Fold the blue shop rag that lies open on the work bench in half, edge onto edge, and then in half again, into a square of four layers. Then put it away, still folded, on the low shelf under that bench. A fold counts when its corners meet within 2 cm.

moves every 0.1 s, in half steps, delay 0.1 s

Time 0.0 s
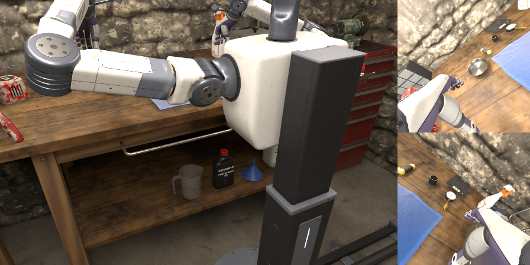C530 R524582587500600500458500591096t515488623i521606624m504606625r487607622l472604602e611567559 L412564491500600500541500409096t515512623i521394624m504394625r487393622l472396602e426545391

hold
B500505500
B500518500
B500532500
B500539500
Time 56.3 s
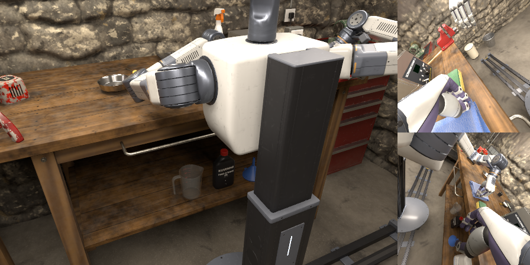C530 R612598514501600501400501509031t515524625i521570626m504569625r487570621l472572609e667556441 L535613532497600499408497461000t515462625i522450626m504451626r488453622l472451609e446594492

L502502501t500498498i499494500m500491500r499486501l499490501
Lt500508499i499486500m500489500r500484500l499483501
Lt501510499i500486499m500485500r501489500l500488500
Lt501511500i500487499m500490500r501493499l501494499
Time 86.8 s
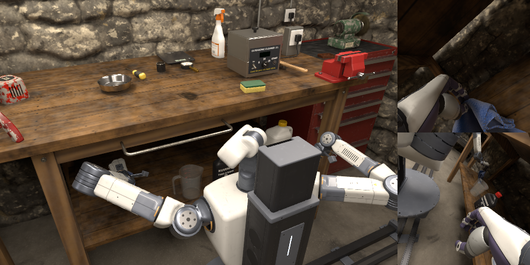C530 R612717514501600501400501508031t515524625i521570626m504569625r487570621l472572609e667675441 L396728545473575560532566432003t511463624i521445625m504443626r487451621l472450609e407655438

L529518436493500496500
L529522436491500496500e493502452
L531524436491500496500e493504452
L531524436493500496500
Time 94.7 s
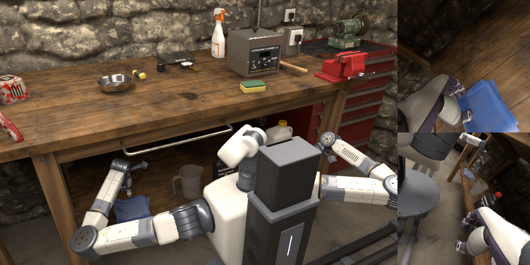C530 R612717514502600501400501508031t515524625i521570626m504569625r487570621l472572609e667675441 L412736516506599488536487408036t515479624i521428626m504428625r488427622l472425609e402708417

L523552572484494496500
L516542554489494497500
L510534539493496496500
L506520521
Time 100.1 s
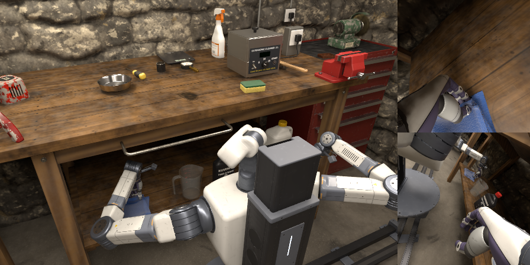C530 R612717514501600501400501508031t515524625i521570626m504569625r487570621l472572609e667675441 L418759531511597476540474412004t515470625i522452625m504451625r488453622l472451609e409721440

L498504501t501496499i500489501m500489500r499483502l499485501
Lt500502500i500485501m501488500r500483500l499482501
Lt501504500i499485500m501487500l500487500
Lt500505500i499489499m500491500r500494498l501495499
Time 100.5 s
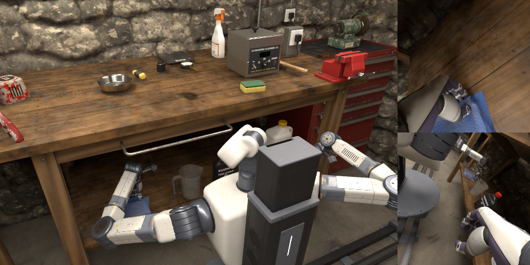C530 R612717514501600501400501508031t515524625i521570626m504569625r487570621l472572609e667675441 L417760531511597476540474412012t515469624i522442626m504441625r487439623l471438610e410721440

Lt500504500i499496499m500495500r500497499l501497499
Lm500499500l501498499
L500498500i500501500
L501494502
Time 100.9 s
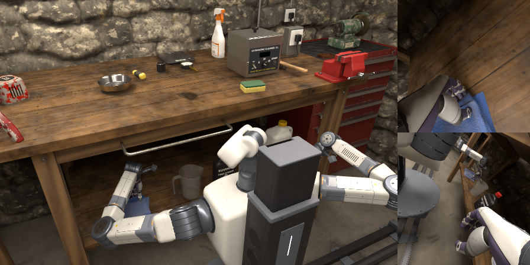C530 R612717514501600501400501509031t515524625i521570626m504569625r487570621l472572609e667675441 L417760531511597476540474412026t515474624i521433625m504433625r487433621l472432609e410721440

L499490504t500498500r500505500l500504500
Lt500493499i500502500m500501500
Lt501489498i500504499m500502499
L500500500l500502500
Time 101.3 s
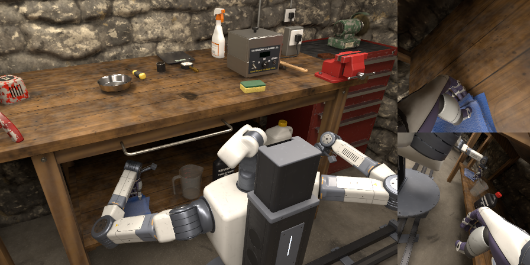C530 R612717514501600501400501509031t515524625i521570626m504569625r487570621l472572609e667675441 L417759532510597476540474412023t515472624i521434625m504434625r487437621l472434609e409721441

Lt500496500m500502500r500501500l500502500
Lt500501500i500500501r500501500
Lt499503501i500499501r500502500
Lr500502500l500502500
Lr500502500
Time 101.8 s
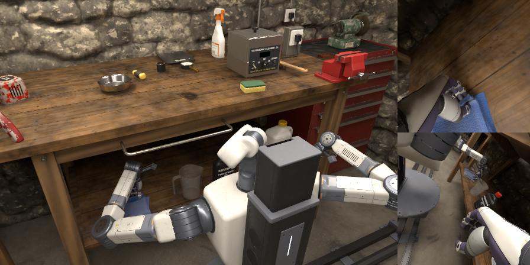C530 R612717514501600501400501508031t515524625i521570626m504569625r487570621l472572609e667675441 L417759532511597476540474412015t515466623i521436625m504436625r487439621l472437609e409721441

hold
Lt500501500r500501500l500501500
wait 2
L498502501t500501500l500499500
L498504501t500500501i500502500m500502500r500502500l500501500
Lt500497500i500504500m500504500r500505500l500505500
L500502500t500496500i500505500m500504500
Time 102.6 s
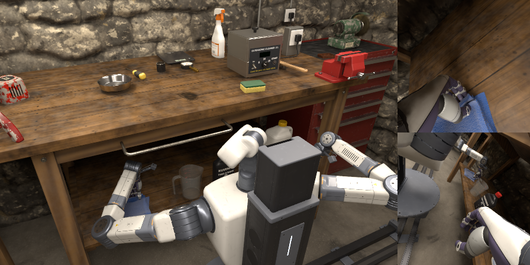C530 R612717514501600501400501509031t515524625i521570626m504569625r487570621l472572609e667675441 L417759532511597476540474412017t515469624i521436625m504437625r487441621l472439609e410721441

Lt500495500i500505500m500504500r500505500l500505500
Li500505500m500504500r500505500l501505500
Lt500495500i500505500m500505500r500505500l501505500
Lt500494500i500506500m500505500r500505500l500505500
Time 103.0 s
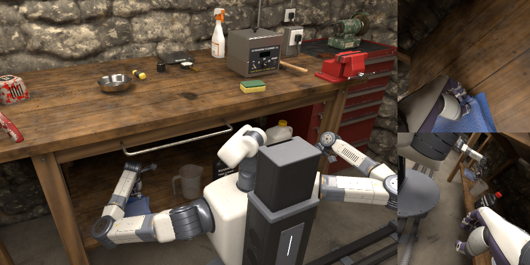C530 R612717514501600501400501508031t515524625i521570626m504569625r487570621l472572609e667675441 L417759532511597476540474412009t515465625i521442626m504441625r487447622l472445609e410721441

Lt500494500i500506500m500505500r500504500l500504500
Lt500492499i500507499m500506500
Lt500497499i500508498m500506499
L500502500i500508498m500507499
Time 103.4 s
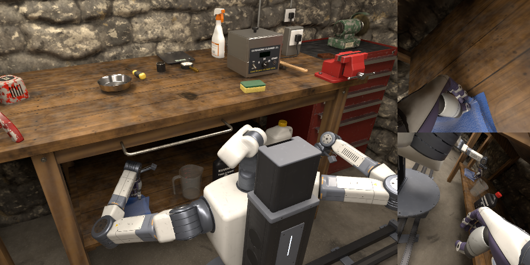C530 R612717514501600501400501509031t515524625i521570626m504569625r487570621l472572609e667675441 L417759532511597476540474412004t515464626i521445627m504445626r487452622l472451609e410721441

Lt500491497i500505498m500503498
Lt501481494i499507497m500504497
Lt502474491i499511495m500505496
Lt502472490i498513495m500507497
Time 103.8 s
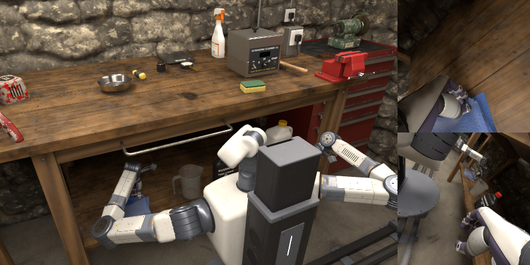C530 R612717514501600501400501509031t515524625i521570626m504569625r487570621l472572609e667675441 L417759532511597476540474412003t515465626i522448626m504448626r487453622l472451609e410721441

L502492499m501507497
L503480497
L505472495
L508472492
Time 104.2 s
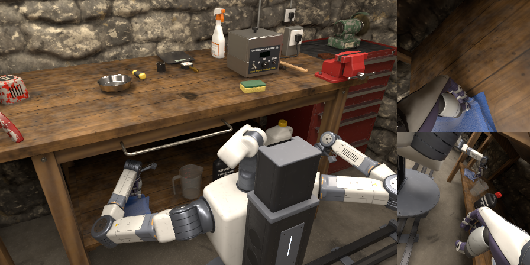C530 R612717514501600501400501508031t515524625i521570626m504569625r487570621l472572609e667675441 L418757532510597476540474412001t515463626i520447626m504447626r487453622l472451609e409721441

L507480494
L503490497
hold
hold
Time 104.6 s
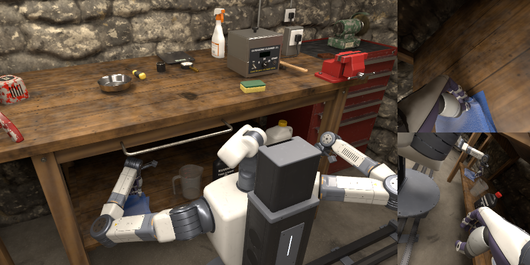C530 R612717514501600501400501508031t515524625i521570626m504569625r487570621l472572609e667675441 L419753530510597476540474412001t515463626i520447626m504447626r487453622l472451609e409719441

L507498502
L516496506
L525496508
L527498509
L523502510
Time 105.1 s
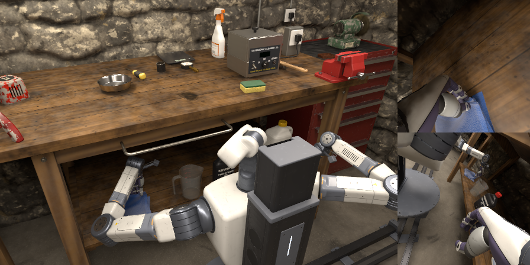C530 R612717514501600501400501508031t515524625i521570626m504569625r487570621l472572609e667675441 L421753531511597476540474412001t515463626i520447626m504447626r487453622l472451609e409720442

L519504507
L510504506
hold
hold
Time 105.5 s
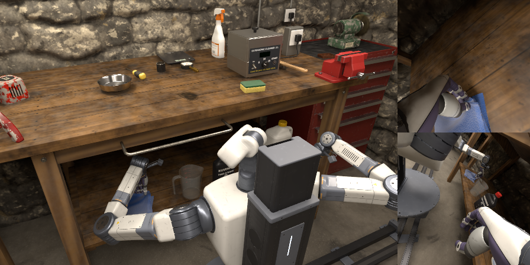C530 R612717514501600501400501508031t515524625i521570626m504569625r487570621l472572609e667675441 L425753533510597476540474412001t515463626i520447626m504447626r487453622l473451609e410721445

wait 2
L501514504
L500526508499500498500
L501530510
L500522508
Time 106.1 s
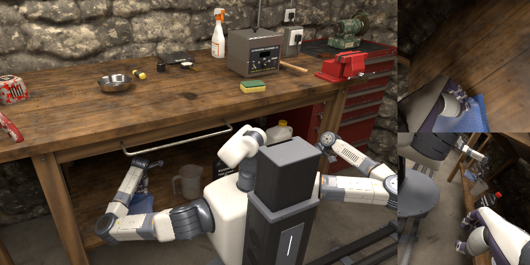C530 R612717514501600501400501508031t515524625i521570626m504569625r487570621l472572609e667675441 L425756534511596476540474412001t515463626i520447626m504447626r487453622l473451609e411722445

L501512504t502483494i500508497m500502498r500495500l499495501
L501506502t501498498i501495499m500492499r500490500l498488501
Lt500509499i501487500m500490499r499479502l499481500
Lt500512499i500485500m500488499r500484501
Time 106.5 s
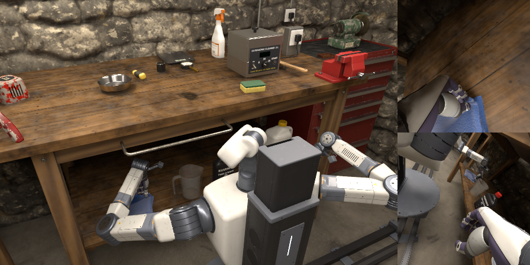C530 R612717514501600501400501508031t515524625i521570626m504569625r487570621l472572609e667675441 L425759535511596476540474412003t515463625i521445626m504445626r487448622l471446610e412723445

Lt500512499i500489499m500490500r500490499l501493499
Lt500506500i500496499m500495500l501496499
Lt500501500i500500499
L500496500i500501500
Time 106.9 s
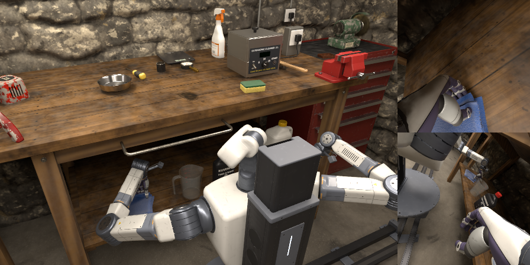C530 R612717514501600501400501509031t515524625i521570626m504569625r487570621l472572609e667675441 L425759535511596476540474412028t515475624i521431625m504432625r487432622l472432609e412723446

L501478502
L499458502t500498500i500499500r500504500l500503500
L496452499502510501500t500494499i500501500m500501500l500504500
L491456496502520501500t500500501r500499500l500499500
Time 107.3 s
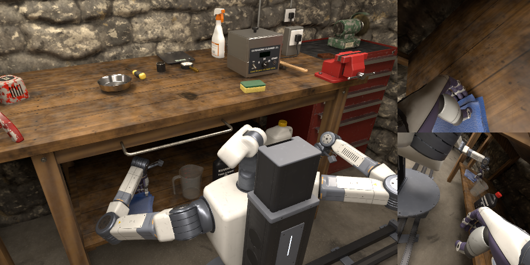C530 R612717514501600501400501509031t515524625i521570626m504569625r487570621l472572609e667675441 L425755535511596476540474412027t515474624i521432625m504432625r487433621l472431609e412722446

L486464493502530501500t500501500i500501500
L481468491502534501500e485476483
L478476487504536499500t500501500
L476482488504536499500
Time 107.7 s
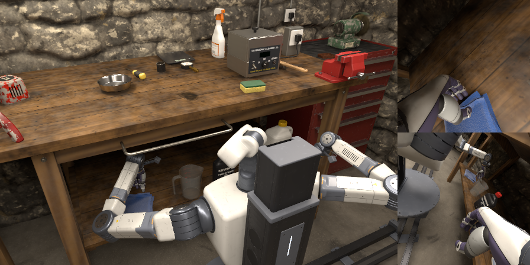C530 R612717514501600501400501509031t515524625i521570626m504569625r487570621l472572609e667675441 L423747534505597476523476406025t515473624i521433625m504433625r487432621l472430609e409717445

L476486488504538499500
L474488488504538501500
L474490488504536501500
L474492488502536499500
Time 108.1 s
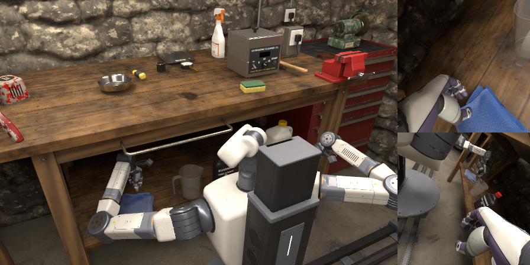C530 R612717514501600501400501508031t515524625i521570626m504569625r487570621l472572609e667675441 L417743532500598478496478402025t515474624i521433625m504433625r487432621l472430609e407715441

L474492486502536499500
L474492486504536499500
L474494486504536499500
L474496486502538499500
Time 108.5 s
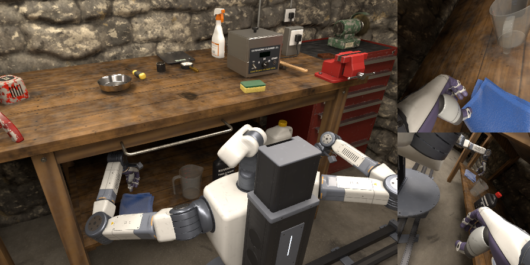C530 R612717514501600501400501509031t515524625i521570626m504569625r487570621l472572609e667675441 L412742529495598481471481406025t515474624i521433625m504433625r487432621l472430609e406713438

L474496486502538499500
L476498488502536499500
L476500486501536498500
L474500488501538498500
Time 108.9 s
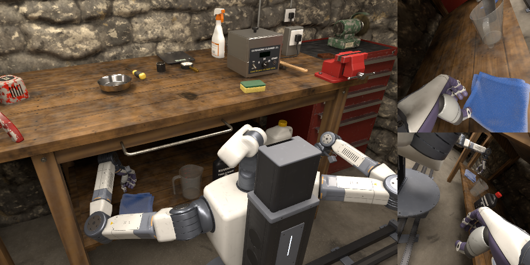C530 R612717514501600501400501509031t515524625i521570626m504569625r487570621l472572609e667675441 L406741526491598485447482417025t515474624i521433625m504433625r487432621l472430609e405712438

L474500488502538499500
L476502486502536499500
L476504486502536499500
L474502486499536498500
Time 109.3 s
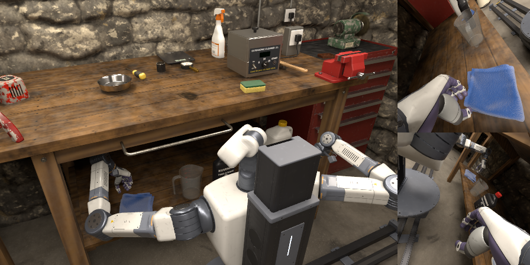C530 R612717514501600501400501509031t515524625i521570626m504569625r487570621l472572609e667675441 L401741524488599489426484434025t515474624i521433625m504433625r487432621l472430609e406711440

L474502488500536500500
L476504488500536500500
L478504489500534500500
L481502491499528498500
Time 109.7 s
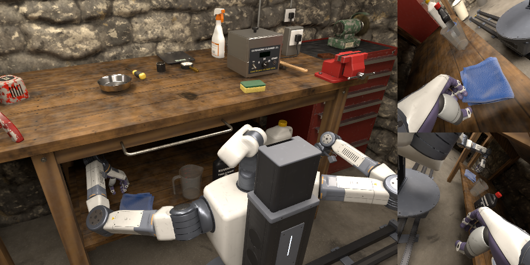C530 R612717514501600501400501509031t515524625i521570626m504569625r487570621l472572609e667675441 L395742521487599493412485456025t515474624i521433625m504433625r487432621l472430609e406709444

L483502492500520500500
L488502495500514500500
L495502497500508500500
hold
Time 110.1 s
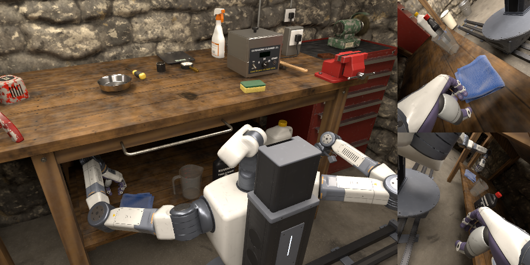C530 R612717514501600501400501508031t515524625i521570626m504569625r487570621l472572609e667675441 L392742520487599495406486470025t515474624i521433625m504433625r487432621l472430609e407708447

hold
L498518507501508502500t500499500r501501500l500501500
L497538513501514504500i500501500
L503550512499516504500r500501500
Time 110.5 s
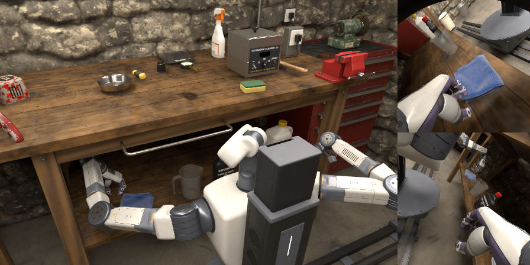C530 R612717514501600501400501508031t515524625i521570626m504569625r487570621l472572609e667675441 L392744520486599496405486474025t515473624i521433625m504433625r487432621l472430609e407708448

L508548506499512504500
L514542505
L516534504
L513526503
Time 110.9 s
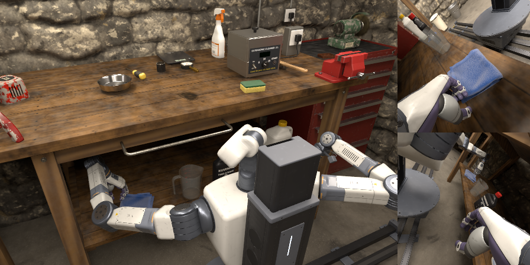C530 R612717514501600501400501508031t515524625i521570626m504569625r487570621l472572609e667675441 L393753522483599497403483482024t515473624i521434625m504433625r487433621l472431609e409711450

L511520501e498504494
L506510500
L502500499
L502476501
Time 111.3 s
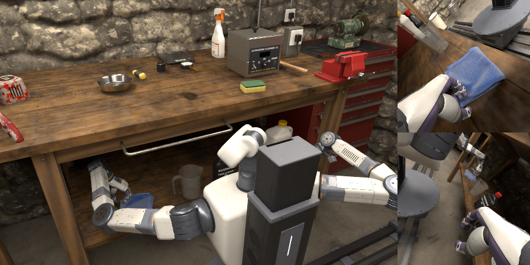C530 R612717514501600501400501508031t515524625i521570626m504569625r487570621l472572609e667675441 L395757522483599497403483482024t515473624i521434625m504433625r487433621l472431609e409713449

L504456501
L507458502500490500500
L510474499501480496500
L515484502502470493500
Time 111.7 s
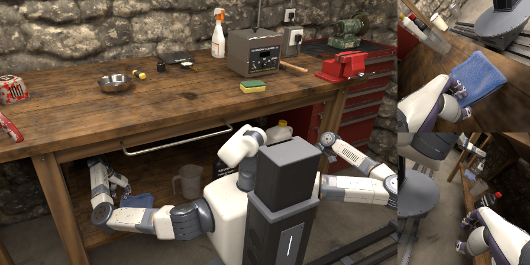C530 R612717514501600501400501509031t515524625i521570626m504569625r487570621l472572609e667675441 L396751522483599497404483479024t515473624i521434625m504433625r487433621l472431609e408711449

L519482501502466493500
L522482505502464493500
L522486506502462493500
L525490508502462493500
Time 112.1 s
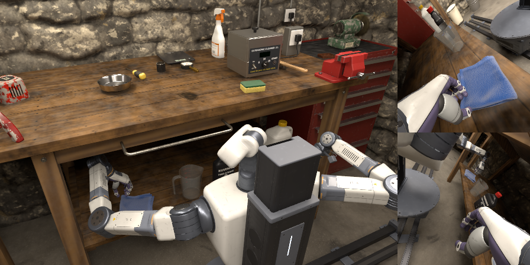C530 R612717514501600501400501508031t515524625i521570626m504569625r487570621l472572609e667675441 L400747523489599495410488458024t515473624i521434625m504433625r487433621l472431609e407712444

L527492507503464495500
L529494509505464495500
L527494509505464495500
L527496509505464495500
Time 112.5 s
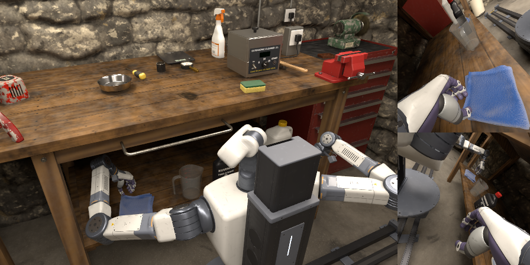C530 R612717514501600501400501509031t515524625i521570626m504569625r487570621l472572609e667675441 L406745525494600495425492435024t515473624i521434625m504433625r487433621l472431609e406715438

L527496509503464497500
L532498510503462497500e495500472
L532500510503462497500
L529500509505464497500
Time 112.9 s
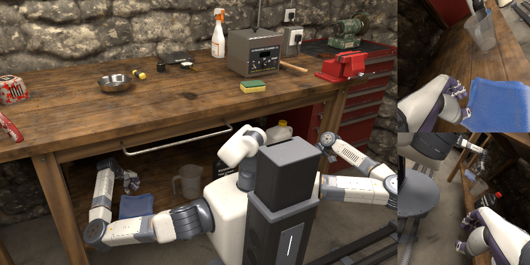C530 R612717514501600501400501508031t515524625i521570626m504569625r487570621l472572609e667675441 L412745527498600496444496417024t515473624i521434625m504433625r487433621l472431609e406716432

L529500509505464497500
L529500509504464499500
L529500509504464499500
L529502507504462499500
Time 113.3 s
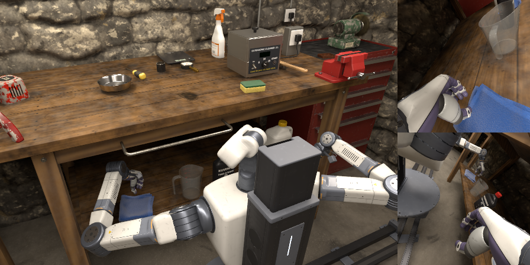C530 R612717514501600501400501509031t515524625i521570626m504569625r487570621l472572609e667675441 L418745529500600499468499405024t515473624i521434625m504433625r487433621l472431609e405717428

L529504507504462499500
L529504507504464499500
L531504506504464499500
L526502505504468499500
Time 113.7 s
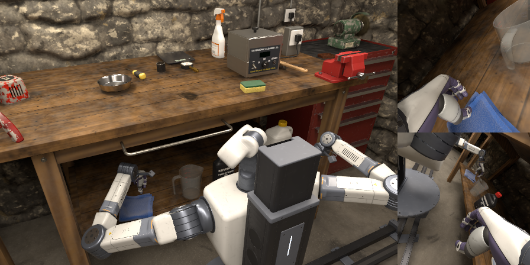C530 R612717514501600501400501509031t515524625i521570626m504569625r487570621l472572609e667675441 L424745530500600502494502400024t515473624i521434625m504433625r487433621l472431609e406718427

L522502505504472501500
L516502504502478501500
L511502503500486500500
L507502502500492500500
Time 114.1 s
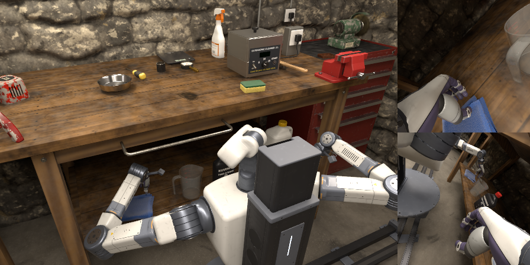C530 R612717514501600501400501508031t515524625i521570626m504569625r487570621l472572609e667675441 L429746531499600505515505401024t515473624i521434625m504433625r487433621l472431609e407721429

hold
L499500498
hold
L500504500
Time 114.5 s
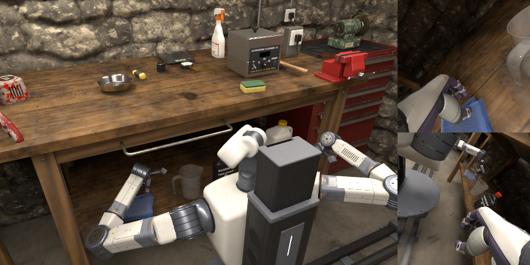C530 R612717514501600501400501508031t515524625i521570626m504569625r487570621l472572609e667675441 L430746532499600505519505402024t515473624i521434625m504433625r487433621l472431609e408722430

L502528508502502499500
L501552512504502499500
L503554510504500499500
L503542505504500501500
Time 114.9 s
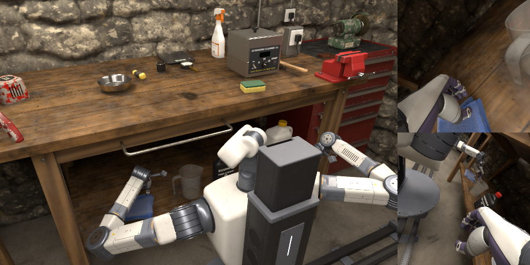C530 R612717514501600501400501508031t515524625i521570626m504569625r487570621l472572609e667675441 L430751533499600506518506402024t515473624i521434625m504433625r487433621l472431609e409724429

L503528503
L500520500
L500510500
hold
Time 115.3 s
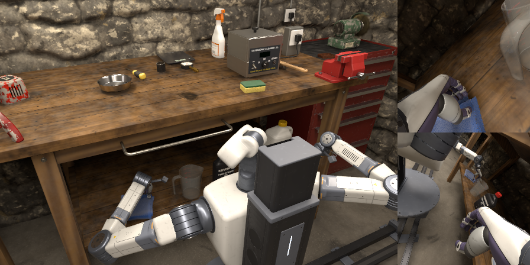C530 R612717514501600501400501509031t515524625i521570626m504569625r487570621l472572609e667675441 L430758534499600508518508402024t515473624i521434625m504433625r487433621l472431609e410727428

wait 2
Lt500495500i500504500m500504500r500505500l501505500
L500500500500498500500
Lt500495500i500504500m500504500r500505500l500505500
Lt500495500i500504500m500504500r500505500l500504500
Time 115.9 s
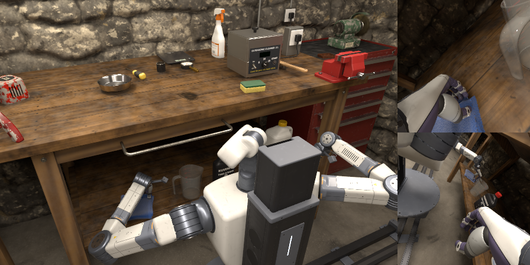C530 R612717514501600501400501509031t515524625i521570626m504569625r487570621l472572609e667675441 L430758534499600508518508402018t515470625i521437625m504436625r487437621l473434609e410727428

Lt500495500i500504500m500504500r500505500l500504500
Lt500495500i500504500m500504500r500505500l500504500
Lt500494500i500505500m500505500r500505500l500504500
Lt500494499r500505500l500504500
